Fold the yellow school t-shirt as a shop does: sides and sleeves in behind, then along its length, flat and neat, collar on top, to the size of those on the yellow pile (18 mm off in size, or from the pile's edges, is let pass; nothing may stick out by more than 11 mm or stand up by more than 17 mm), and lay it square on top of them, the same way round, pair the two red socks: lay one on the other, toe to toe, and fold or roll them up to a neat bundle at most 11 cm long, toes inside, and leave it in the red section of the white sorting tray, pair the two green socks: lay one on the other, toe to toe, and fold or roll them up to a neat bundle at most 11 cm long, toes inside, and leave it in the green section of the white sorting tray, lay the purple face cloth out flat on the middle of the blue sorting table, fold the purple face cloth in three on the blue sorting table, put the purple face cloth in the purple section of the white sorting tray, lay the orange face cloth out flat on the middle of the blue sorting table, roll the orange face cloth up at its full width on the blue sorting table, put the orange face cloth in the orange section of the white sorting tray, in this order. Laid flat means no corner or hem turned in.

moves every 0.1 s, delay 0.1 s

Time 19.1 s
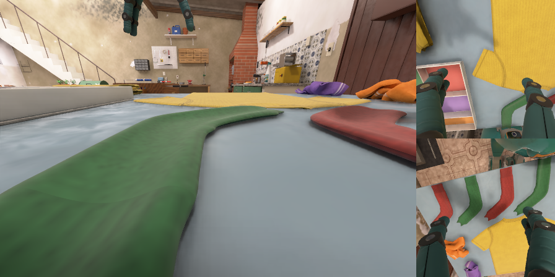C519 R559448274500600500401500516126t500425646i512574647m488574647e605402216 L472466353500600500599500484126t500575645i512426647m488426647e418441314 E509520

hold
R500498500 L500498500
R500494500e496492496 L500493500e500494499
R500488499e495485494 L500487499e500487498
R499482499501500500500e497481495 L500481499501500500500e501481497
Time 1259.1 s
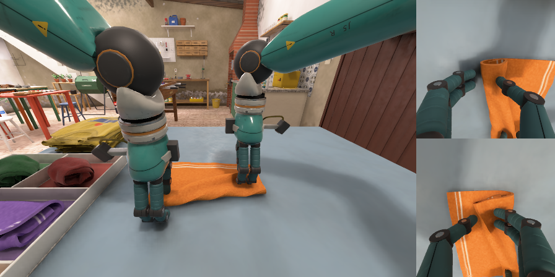C524 R521553323500600496498496400027t500478646i512522647m488522647e579470285 L478556304500599512501488599035t500527646i512474646m488474646e417457284 E500524

R500492510492500500500t500506500i500495500m500495500
R499494514493500500500t500505500i500495500m500495500
R498496518496500500500t500506500i500495500m500495500
R499500519498500500500i500495500m500495500
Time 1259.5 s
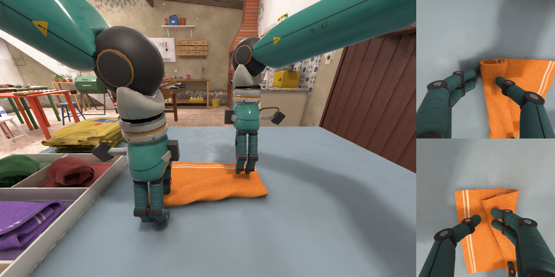C524 R521551328499599487498487401015t500484646i512516647m488517647e574471286 L478556304499599512501488599035t500526646i512474646m488474646e417457284 E500524

R499504517i500495500m500495500
R500509511499500500500t500503498i500498499m500498499
R500512505t500506497i500496498m500496498
R500511502499500500500t500500501i500499500m500499500
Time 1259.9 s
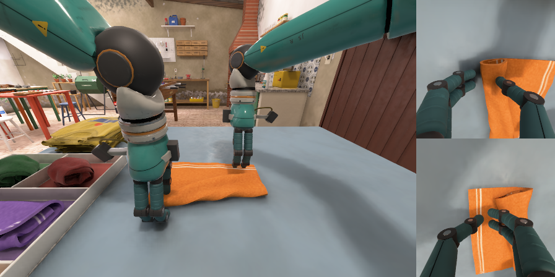C524 R520553334499599485498485401006t500489645i512512646m488512646e567474287 L478556304499599512501488599035t500526645i512474646m488474646e417457284 E500524

R500509501498500500500t500498501
R500505500m500500501 Lt500501500
hold
hold
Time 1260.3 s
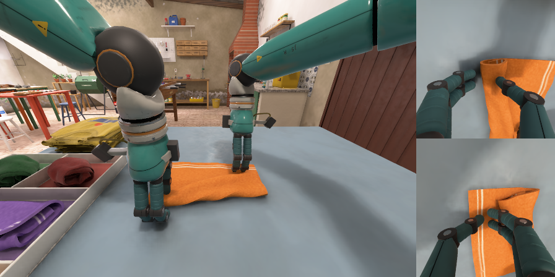C524 R520556334499599483499483401005t500489645i512511646m488511646e565477287 L478556304500599512501488599035t500527645i512474646m488474646e417457284 E500524

Rt500499501
hold
hold
R500501500 Lt500499500
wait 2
Rt500498500
hold
Rt500498501
hold
R499501500t500495501i500502500m500503500
R498501499
R498501498501500499500t500492501i500504500m500504500
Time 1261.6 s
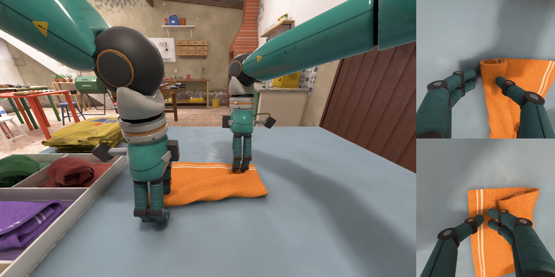C524 R520556334499599483498483401007t500488645i512512646m488512646e564477287 L478556304500599512501488599035t500526645i512474646m488474646e417457284 E500524

R499502497503500499500t500491501i500504500m500504500
R500502496504500500500t500491501i500505500m500504500 Lt500501500
R500502496503500500500t500489501i500505500m500505500
R500501496502500500500t500489501i500505500m500505500
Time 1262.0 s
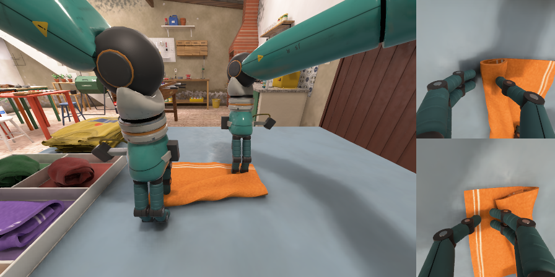C524 R520556333500599487498487401016t500483645i512516646m488516646e567476287 L478556304500599512501488599035t500527645i512474646m488474646e417457284 E500524

R500501497502500500500t500488501i500505500m500505500
R500501497502500500500t500488501i500505500m500505500
R500501497502500500500t500489501i500505500m500505500
Lt500499500
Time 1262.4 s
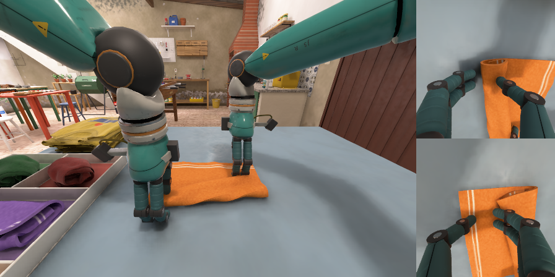C524 R519556331500600491498491400033t500472645i512522646m488522646e570474287 L478556304500599512501488599036t500527645i512474646m488474646e417457284 E500524

R501502499
R501502500t500501500i500498500m500498500
Rt500506499i500495499m500495499
Rt500510498i500492498m500492498
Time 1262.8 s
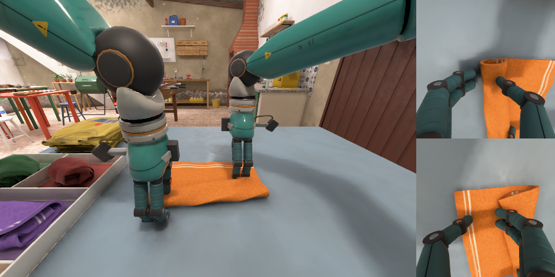C524 R519556330500600492498492400037t500469645i512523646m488524646e571474286 L478556304500599512501488599035t500527645i512474646m488474646e417457284 E500524

hold
Rt500507499i500495499m500495499
Rt500503500i500498500m500498500
Rt500500501i500500501m500500501
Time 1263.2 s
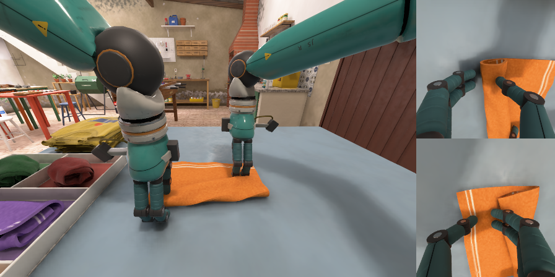C524 R520557330500600491498491400020t500479643i512516645m488516645e571475286 L478556304500599512501488599035t500526645i512474646m488474646e417457284 E500524

Rm500500501
hold
Rt500498501
hold
R500501500501500500500t500497501i500502501m500502501
R501501500i500504501m500504501
R501501499501499500500t500489501i500514501m500514501
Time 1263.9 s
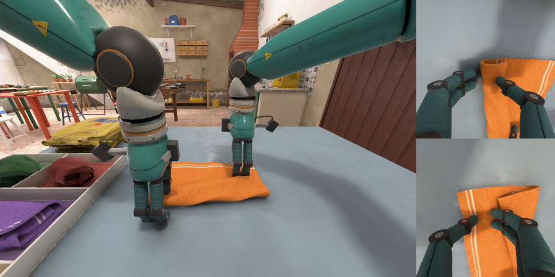C524 R520557330500600492498492400022t500478644i512517646m488517646e571474286 L478556304500599512501488599035t500526645i512474646m488474646e417457284 E500524

R500500497t500497501i500505500m500506500 Lt500500501
R500500496t500489501i500511500m500511500
R500501496501500500500t500494501i500503500m500503500
R500501496t500485500i500511500m500511500 Lt500501500
